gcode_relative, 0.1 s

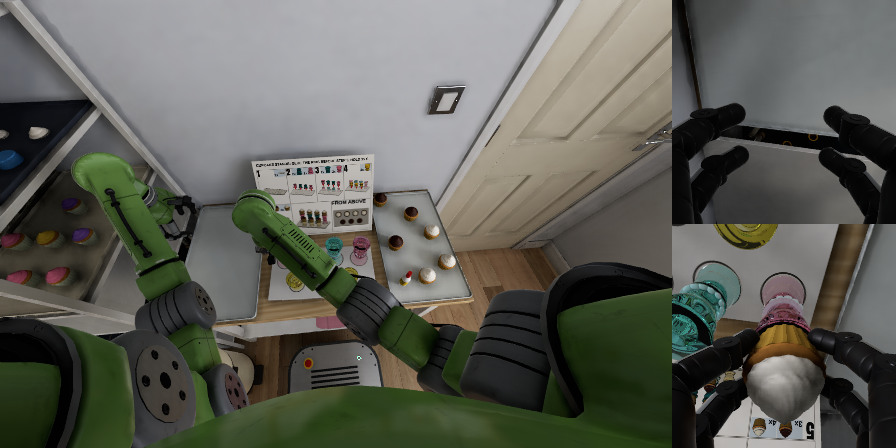R 454 147 154, 22 3 -98, -14 99 0, 34, tips 19 -25 146, 18 25 146, -18 25 146, -18 -25 146. L 509 407 229, 21 0 -98, -98 0 -21, 57, tips 18 36 147, 18 -36 147, -18 -36 147, -18 36 147. Base. Camera 103 -4 783, 54 -5 -84, -9 -100 0

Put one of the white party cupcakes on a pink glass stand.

T1 G91 G1 X0.0 Y0.0 Z0.0 A0.0 B0.0 C0.0 S35.5
T1 M100 (thumb) 0.1 -4.1 0.5
T1 M100 (index) 0.0 5.2 0.6
T1 M100 (middle) 0.0 5.2 0.7
T1 M100 (ring) 0.0 -5.2 0.7
T2 G91 G1 X0.0 Y0.0 Z0.0 A0.0 B0.0 C0.0 S56.6
